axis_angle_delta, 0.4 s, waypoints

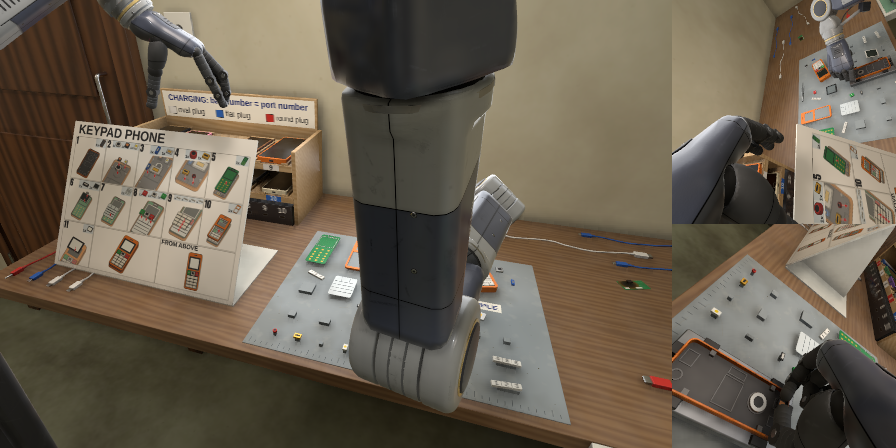R 382 -201 841, 0 0 -100, 5 100 0, 0, tips 17 35 107, 19 55 108, 7 44 65, -10 42 58, -22 41 53. L 429 196 1153, 0 0 -100, -42 91 0, 96, tips 15 12 123, 21 -106 124, 4 -106 125, -13 -107 122, -28 -104 102. Base. Camera -141 -245 1294, 83 25 -49, 29 -96 1

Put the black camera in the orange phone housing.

right position: 0.0 0.0 0.0; gripper: 0.3; thumb: 0.0 -0.1 -0.1; index: 0.0 0.3 0.0; middle: 0.0 0.0 0.1; ring: 0.0 0.0 0.0; little: 0.0 0.0 0.0
left position: 0.0 0.0 0.0; rotation: 0.75 -0.66 0.07 0.1
base: 0.0 0.0 0.0
